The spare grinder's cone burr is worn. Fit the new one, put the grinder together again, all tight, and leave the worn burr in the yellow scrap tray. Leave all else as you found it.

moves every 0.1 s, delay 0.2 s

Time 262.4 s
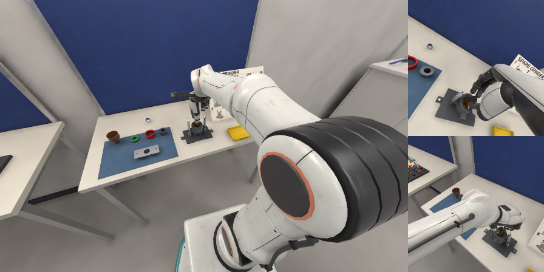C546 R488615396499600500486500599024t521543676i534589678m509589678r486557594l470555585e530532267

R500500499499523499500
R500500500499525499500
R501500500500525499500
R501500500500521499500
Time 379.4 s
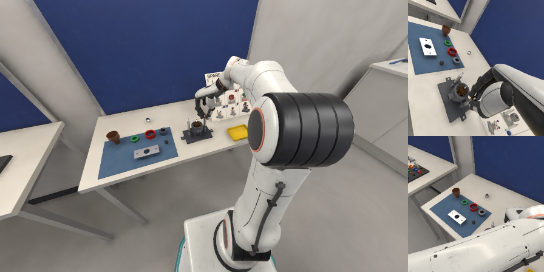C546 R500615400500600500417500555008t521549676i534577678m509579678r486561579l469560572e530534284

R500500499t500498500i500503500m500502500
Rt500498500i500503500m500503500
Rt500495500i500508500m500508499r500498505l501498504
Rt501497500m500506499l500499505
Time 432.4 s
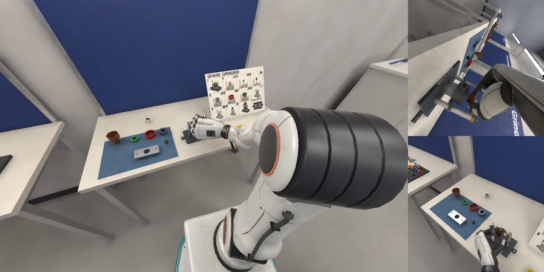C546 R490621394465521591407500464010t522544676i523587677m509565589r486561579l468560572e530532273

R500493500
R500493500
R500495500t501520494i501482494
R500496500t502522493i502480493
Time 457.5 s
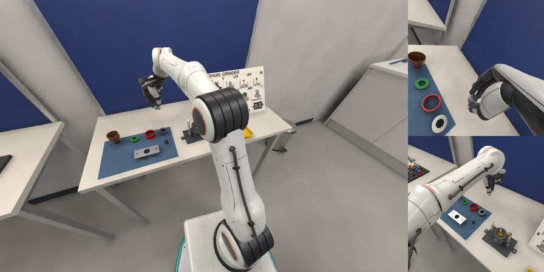C546 R430610418499600501425499566019t521544676i534585678m509585677r486561580l469559572e508545309

R532491488499498499500
R532492488499498499500
R531492488499498499500
R530491488499498499500
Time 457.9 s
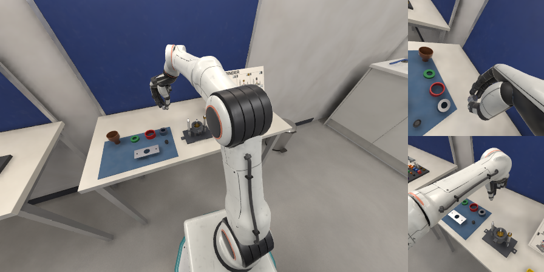C546 R445606412499600501422499563019t522544676i534585678m509585677r486561580l469559572e515540301

R531491488499498499500
R531491487499498500500
R531491487499498500500
R532491487499498499500
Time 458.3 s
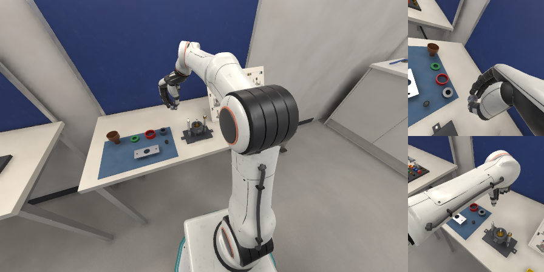C546 R456604408499600501421499561019t522544676i534585678m509585677r486561580l469559572e520536294

R532492488499498499500
R531494488499498499500
R533496488499498499500
R533499488499498499500
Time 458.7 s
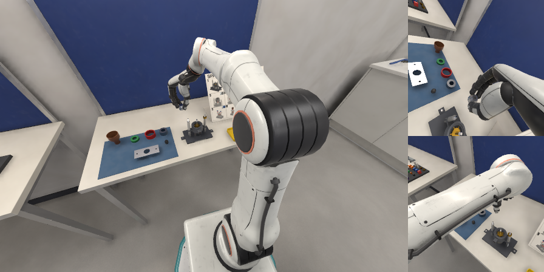C546 R469600403499600501419499559019t522544676i534585678m509585677r486561580l469559572e525534287

R532502489499498500500
R527509491
R522517492499499499500i497487496m500494498
R513522495
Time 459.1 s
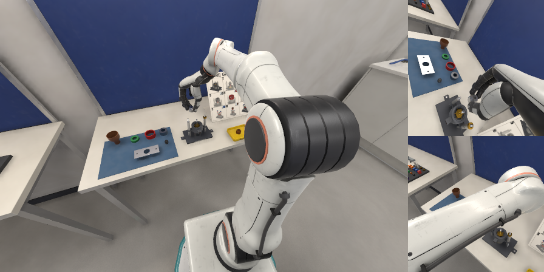C546 R484600397498600501417498556019t522544676i534585678m509585677r486561580l469559572e528533281

R505523498
R501518500
R500511500
hold
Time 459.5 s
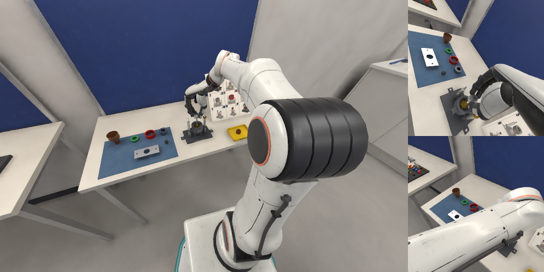C546 R489609396499600500417499556019t522544676i534585678m509585678r486561580l469559572e528533280

R500501499
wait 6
R500499499
hold
hold
hold
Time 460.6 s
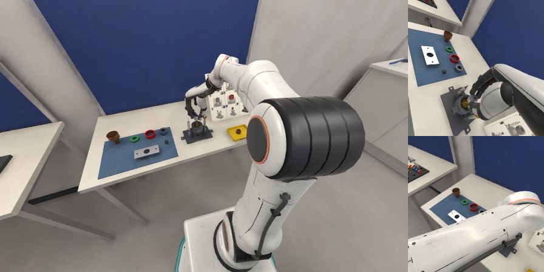C546 R489612396499600500417500556019t522544676i534585678m509585678r486561580l469559572e528533280

R501500500
R501501501t501517495i498486495
hold
hold
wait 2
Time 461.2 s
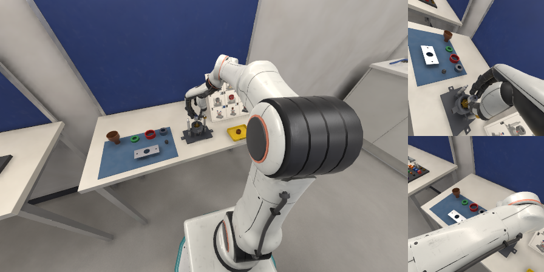C546 R489613396499600500417500556019t521544676i534585678m509585678r486561580l469559572e528533281

R501500500
hold
R501499499
hold
R501499499
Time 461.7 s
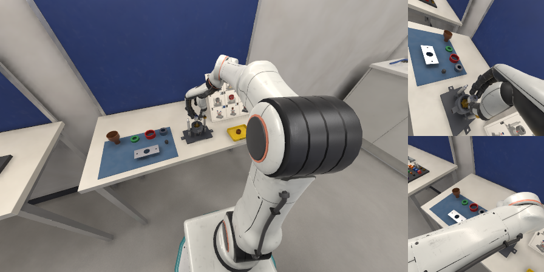C546 R489613396499600500417500556019t521544676i535584678m509585678r486561580l469559572e528533281

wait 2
R500500499
R500501499
R501502499t503518495
R501502499
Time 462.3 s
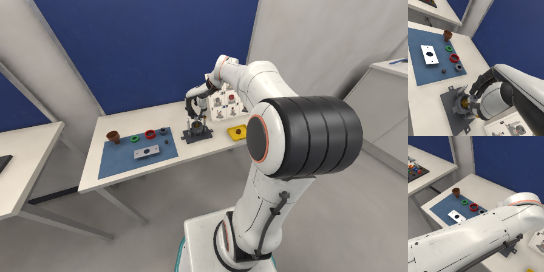C546 R489613396499600500417500556019t521544676i535584678m509585678r486561580l469559572e528533281

R501501499
R501500499
hold
hold
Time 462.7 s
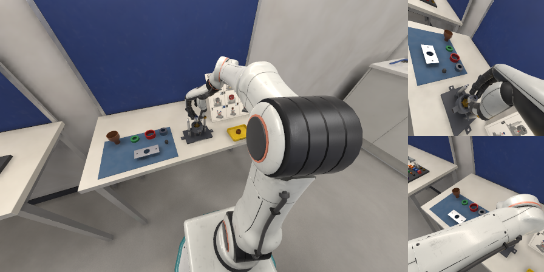C546 R489614396499600500417500556019t521544676i535584678m509585678r486561580l469559572e528533281

R501500499
R501501499
R501502499
R500503499
R500504499
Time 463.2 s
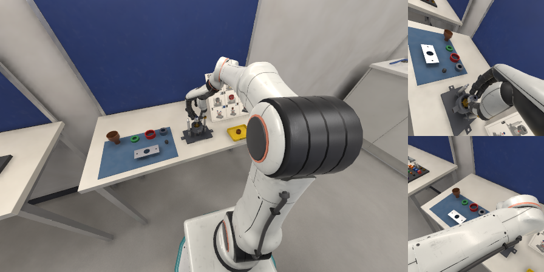C546 R489615396499600500417500556019t521544676i535584678m509585678r486561580l469559572e528533281

R500504499
R500504499
R500504499
R501504499
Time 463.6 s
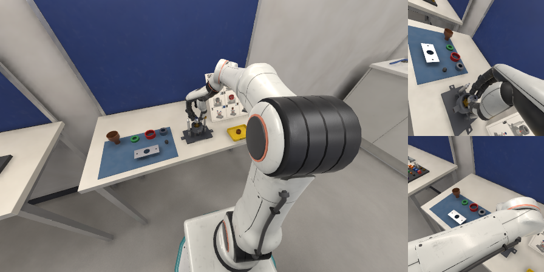C546 R489617396499600500417500556019t521544676i535584678m509585678r486561580l469559572e528533281

R501504499
R501504500
R501504500
R501504499
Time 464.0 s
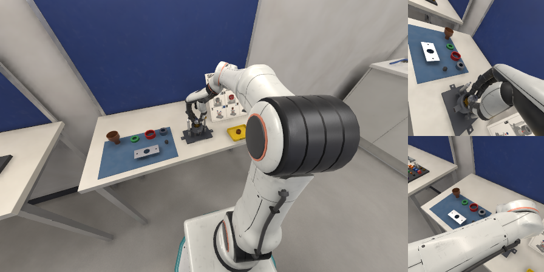C546 R489619396499600500417500556019t521544676i535584678m509585678r486561580l469559572e528533282

R501505499
R501504499
R501503499
R501501499
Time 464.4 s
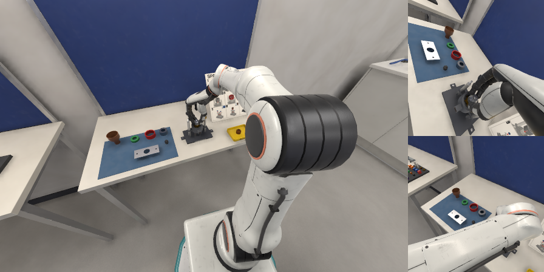C546 R489621396499600500417500556019t521544676i535584678m509585678r486561580l469559572e528533282

R501501499t504517495i496486495m500495498
hold
hold
hold
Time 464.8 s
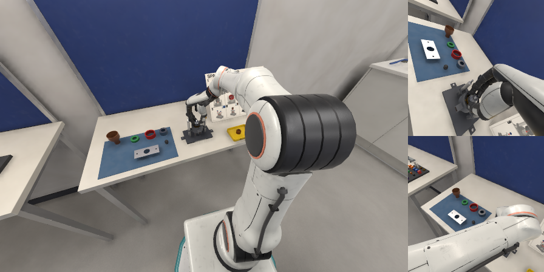C546 R489622396499600500417500556019t521544676i534585678m509585678r486561580l469559572e528533282

Rt501509498i499493498m500498499
Rt499500500i501500500m500500501
Rt500499500i500501500m500501500
Rt500498500i499501500m500502500
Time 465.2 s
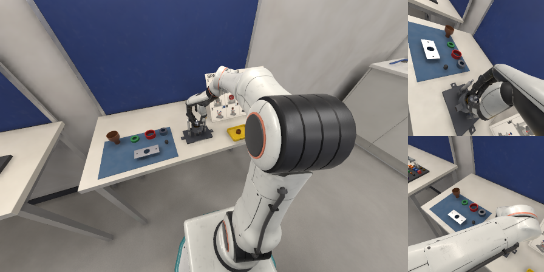C546 R489622396499600500417500556020t522544676i533585678m509585677r486561580l469559572e528533282

Ri499501499m500502499
Rt500497500i500502500m500503500
Rt500498500i500503500
Rt500499500i500504500m500503500r500499502l500499502
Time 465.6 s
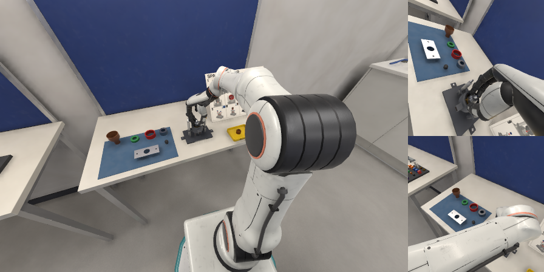C546 R489622396499600500417500556024t522542677i533588678m509588678r486561580l469559572e528533282

Rt500501500r500500505l500500504
Rr500498505l500499505
Rm500501500r500495506l502496506
Rr500497506l501497507
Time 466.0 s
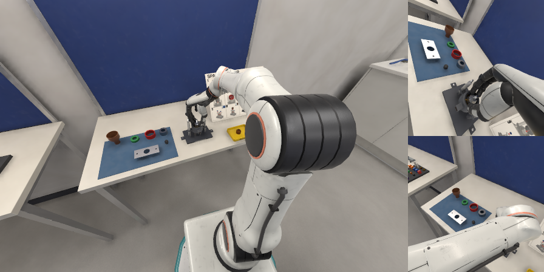C546 R489622396499600500417500556029t522540677i533591678m509591678r486560581l469559574e528533282

Rr500498505
Rt499500500
Rr500500503l501500502
R501497499
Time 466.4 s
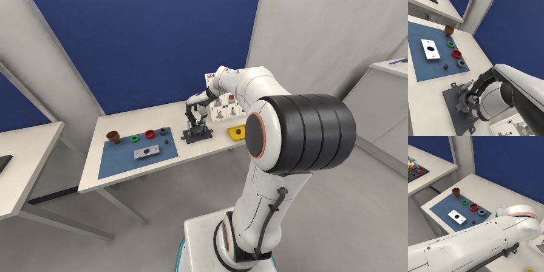C546 R489622396499600500417500556030t522541677i533592678m509592678r486556590l469556582e528533282

R501493499r500501502
R500488499
R500485500
R500482500t500501500m500499500r500500501
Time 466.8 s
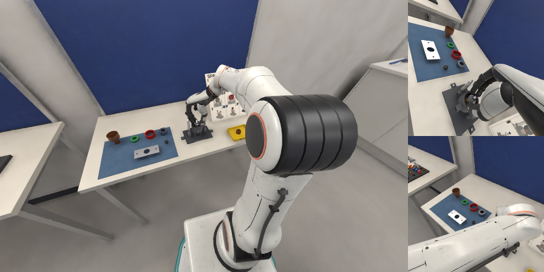C546 R489621396499600500417500556030t521541677i533592678m509592678r486557593l470556584e528533282

R500480500
R501478500i500499500
R503478501
R509482502t500501500
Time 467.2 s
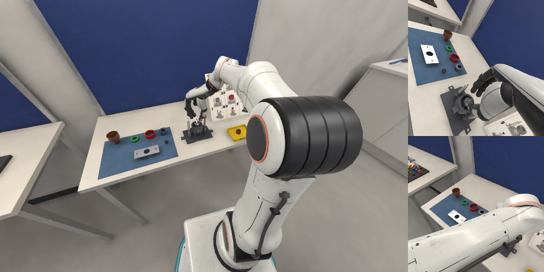C546 R489613396499600500417500556029t521542677i533592678m509591678r486557594l470556584e528533281

R516489504
R520496505t500502500i500499500m500499500
R521500506t501508498i500496499m500496499r500501497l500500498
R517505505t500502500i500499500m500499500r500501500l499500500
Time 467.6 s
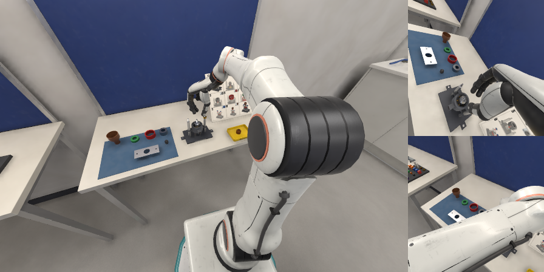C546 R494606398499600500417499556027t521542677i533591678m509591678r486557594l470556584e529533281

R510510503t500499500r500500501l500500501
R504512500m500501501
R502510499
R501505499
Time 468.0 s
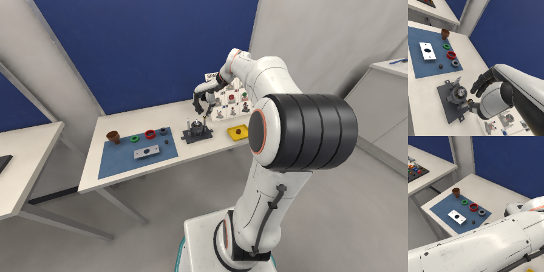C546 R500609400499600500417499556023t522545676i533589678m509590678r486557594l470555585e530533283

hold
R500500499
hold
hold
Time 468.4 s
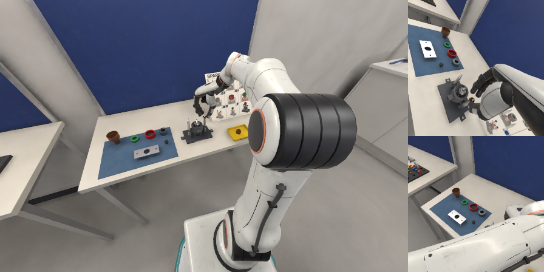C546 R500612400499600500417500556024t522544676i533590678m509590678r486557594l470556585e530533284

R500500500
R500501500m500499500
R500502500i500499500
R501503499
R501504500
